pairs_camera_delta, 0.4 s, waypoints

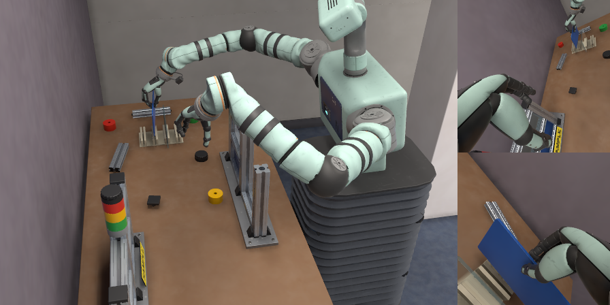R -286 -179 1949, 0 81 58, -96 15 -22, 0, tips 13 33 104, 17 46 105, 2 43 103. L -81 -40 1288, 2 76 65, 81 37 -45, 63, tips 5 -4 104, 18 -84 106, 3 -75 106. Base. Camera 1142, 0 -81 -58

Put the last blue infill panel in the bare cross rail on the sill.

R: position x=+20 y=-44 z=-93 rotation rx=-0.1 ry=+0.1 rz=-0.2 thumb thumb_x=+0 thumb_y=+11 thumb_z=-3 index index_x=+0 index_y=-9 index_z=-4 middle middle_x=+1 middle_y=-5 middle_z=-2 | L: position x=+0 y=+0 z=-1 rotation rx=+0.2 ry=+0.1 rz=-0.2 grip=-1 thumb thumb_x=+0 thumb_y=+0 thumb_z=+0 index index_x=+1 index_y=-1 index_z=+0 middle middle_x=+0 middle_y=+1 middle_z=+1 | base forward=+0 left=+0 turn_left=+0.0
